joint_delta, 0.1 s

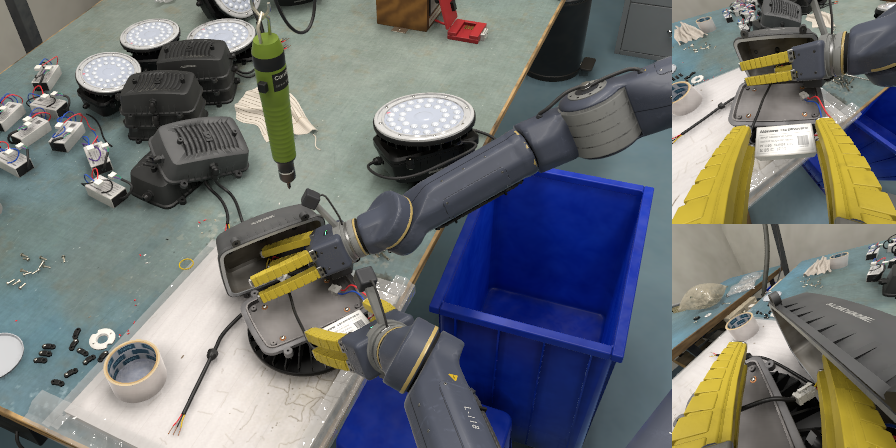R joints 59 -21 -91 32 -16 -15 -63, 744 360 72, 68 65 -33, 54 -75 -38, 88. L joints 13 71 -40 119 31 -34 -124, 550 384 100, 77 -28 -57, -34 -94 0, 77. Camera 80 889 964, 49 -53 -69, -78 -62 -8

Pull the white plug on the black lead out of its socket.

R500500501500498501500499 L499500502502500496504477
